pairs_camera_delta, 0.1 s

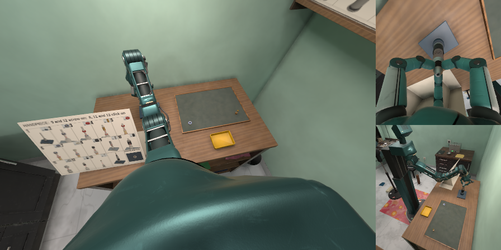R -252 -178 702, -1 51 86, 62 68 -40, 16, tips 0 -17 136, 14 8 136, -14 8 136. Base. Camera 1494, 0 -52 -86

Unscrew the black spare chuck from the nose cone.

position x=+1 y=+1 z=+0 rotation rx=-0.1 ry=-0.8 rz=-1.3 grip=-15 thumb thumb_x=+0 thumb_y=+1 thumb_z=-1 index index_x=-3 index_y=-2 index_z=-2 middle middle_x=+3 middle_y=-2 middle_z=-2 | base forward=+0 left=+0 turn_left=+0.0
